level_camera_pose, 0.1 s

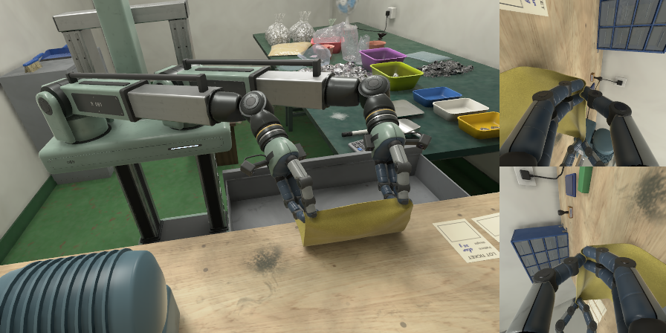R 74 361 394, 33 45 -83, -16 89 42, 0, tips 0 -3 145, 12 9 146, -12 8 146. L 237 358 410, -5 44 -90, -2 -90 -44, 0, tips 0 5 147, 12 -7 147, -12 -5 148. Camera 1369, -5 55 83, 100 9 0
R518590348533545417484589542000t500500500i500500500m500500500 L559590353495544410498410456000t500500500i500500500m500500500

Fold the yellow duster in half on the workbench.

R518591348532547418483588543000t500506497i500496499m500496499 L559590352495546412498411454000t500490495i500508497m500508496
